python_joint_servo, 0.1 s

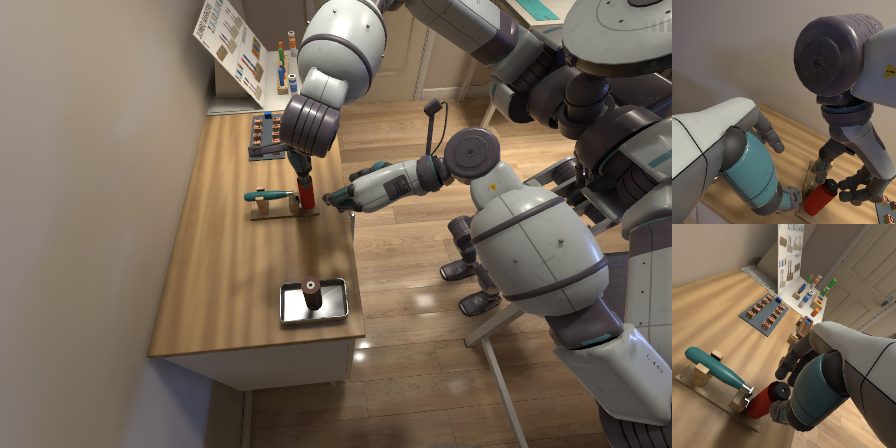R joints 160 16 -123 84 -72 107 -30, 786 -102 1013, -1 1 -100, -13 -99 -1, 32, tips 21 32 153, 34 84 154, 9 85 154. L joints 122 48 -68 129 48 -77 125, 728 23 1078, 35 -68 -65, -89 -46 0, 36, tips 21 -19 153, 21 -97 155, 9 -54 93. Torso joints 280. Base. Camera 856 422 1556, -15 -55 -82, -96 29 -2
right.servo_j([2.789, 0.281, -2.139, 1.459, -1.254, 1.873, -0.523])
right.gripper.move(0.032)
right.move_thumb(0.021, 0.032, 0.153)
right.move_index(0.034, 0.084, 0.154)
right.move_middle(0.009, 0.085, 0.154)
left.servo_j([2.124, 0.835, -1.184, 2.246, 0.834, -1.349, 2.174])
left.gripper.move(0.036)
left.move_thumb(0.021, -0.019, 0.153)
left.move_index(0.021, -0.097, 0.155)
left.move_middle(0.009, -0.054, 0.093)
torso.move(0.280)
base.move(0.000, 0.000, 0.000)

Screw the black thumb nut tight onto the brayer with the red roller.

right.servo_j([2.814, 0.379, -2.093, 1.648, -1.491, 1.729, -0.845])
right.move_thumb(0.022, 0.031, 0.153)
right.move_index(0.034, 0.083, 0.154)
left.servo_j([2.125, 0.832, -1.185, 2.244, 0.833, -1.351, 2.175])
left.move_index(0.021, -0.096, 0.155)
left.move_middle(0.009, -0.054, 0.092)
